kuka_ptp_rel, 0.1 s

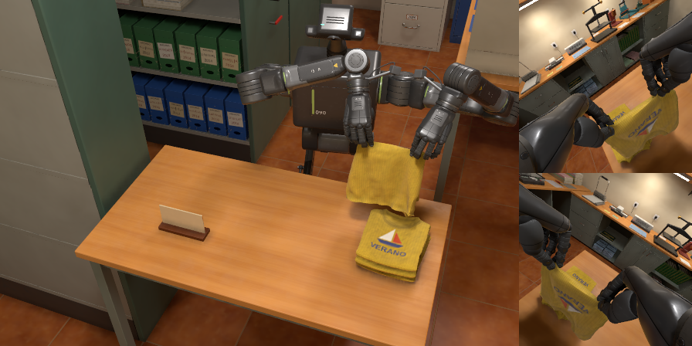R joints 124 1 -73 91 79 -98 95, 430 137 317, 0 20 -98, 100 -2 -1, 0, tips 15 39 124, 22 49 125, 5 51 126, -11 43 119, -28 49 109. L joints 113 65 -62 103 102 -90 28, 455 268 317, -8 -19 -98, -94 35 0, 0, tips 18 -40 124, 23 -54 127, 6 -53 125, -13 -47 122, -27 -49 109. Torso joints 197. Base. Camera 1717 157 1260, -75 -20 -64, -22 98 -5

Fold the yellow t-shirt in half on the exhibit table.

R: PTP_REL {A1 2.20, A2 -1.45, A3 -1.61, A4 -1.29, A5 2.34, A6 1.65, A7 1.16}
L: PTP_REL {A1 0.02, A2 1.92, A3 0.48, A4 0.32, A5 0.98, A6 -0.56, A7 -1.27}
